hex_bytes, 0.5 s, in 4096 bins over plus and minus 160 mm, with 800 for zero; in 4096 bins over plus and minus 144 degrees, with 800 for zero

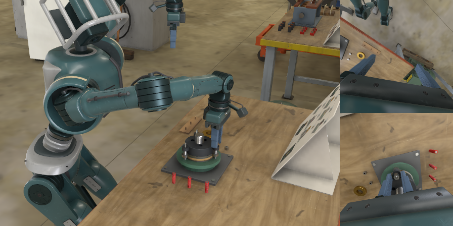R 164 719 1268, 0 100 0, -42 0 -91, 24. L 24 527 1747, 0 100 0, 4 0 100, 110. Base. Camera 822, 1 44 90, 100 -2 0

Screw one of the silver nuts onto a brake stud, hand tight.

8067F38017FE80346EC78800800800800800800000800800800
